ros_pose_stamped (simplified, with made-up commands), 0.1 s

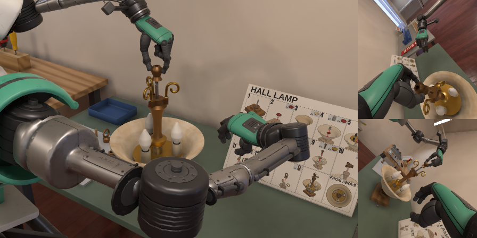R 491 -340 992, 34 47 -81, 0 87 50, 28, tips 15 25 124, 24 68 125, 6 69 125, -10 40 66, -21 39 60. L 494 -68 1117, 0 0 -100, -29 96 0, 17, tips 15 -24 124, 15 -68 125, 6 -45 63, -10 -42 56, -22 -42 51. Base. Camera -200 -813 1504, 64 61 -47, 69 -72 1
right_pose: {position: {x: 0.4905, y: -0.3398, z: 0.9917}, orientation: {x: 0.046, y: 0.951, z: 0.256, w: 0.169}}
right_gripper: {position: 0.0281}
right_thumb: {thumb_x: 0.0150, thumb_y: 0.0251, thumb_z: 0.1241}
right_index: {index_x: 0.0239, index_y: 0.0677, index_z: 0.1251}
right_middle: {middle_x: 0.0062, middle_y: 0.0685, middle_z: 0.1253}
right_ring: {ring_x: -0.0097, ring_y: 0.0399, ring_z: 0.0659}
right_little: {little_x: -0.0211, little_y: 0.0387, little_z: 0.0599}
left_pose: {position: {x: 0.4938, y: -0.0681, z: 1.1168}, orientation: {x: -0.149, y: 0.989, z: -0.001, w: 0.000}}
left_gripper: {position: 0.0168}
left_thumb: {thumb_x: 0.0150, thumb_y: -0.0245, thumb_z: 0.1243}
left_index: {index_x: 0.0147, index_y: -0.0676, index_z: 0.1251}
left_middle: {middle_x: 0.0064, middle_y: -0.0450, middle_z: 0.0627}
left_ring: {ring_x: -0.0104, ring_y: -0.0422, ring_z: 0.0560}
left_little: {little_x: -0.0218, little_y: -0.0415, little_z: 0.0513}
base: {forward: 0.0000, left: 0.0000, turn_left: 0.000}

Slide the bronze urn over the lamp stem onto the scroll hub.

right_pose: {position: {x: 0.4903, y: -0.3397, z: 0.9919}, orientation: {x: 0.046, y: 0.951, z: 0.256, w: 0.169}}
right_gripper: {position: 0.0285}
right_thumb: {thumb_x: 0.0151, thumb_y: 0.0249, thumb_z: 0.1241}
right_index: {index_x: 0.0239, index_y: 0.0673, index_z: 0.1250}
right_middle: {middle_x: 0.0062, middle_y: 0.0686, middle_z: 0.1253}
right_ring: {ring_x: -0.0097, ring_y: 0.0399, ring_z: 0.0658}
right_little: {little_x: -0.0208, little_y: 0.0386, little_z: 0.0600}
left_pose: {position: {x: 0.4921, y: -0.0703, z: 1.1174}, orientation: {x: -0.149, y: 0.989, z: 0.004, w: -0.004}}
left_gripper: {position: 0.0015}
left_thumb: {thumb_x: 0.0160, thumb_y: -0.0349, thumb_z: 0.1216}
left_index: {index_x: 0.0164, index_y: -0.0562, index_z: 0.1223}
left_middle: {middle_x: 0.0064, middle_y: -0.0451, middle_z: 0.0626}
left_ring: {ring_x: -0.0106, ring_y: -0.0424, ring_z: 0.0556}
left_little: {little_x: -0.0214, little_y: -0.0415, little_z: 0.0514}
base: {forward: 0.0000, left: -0.0001, turn_left: 0.000}
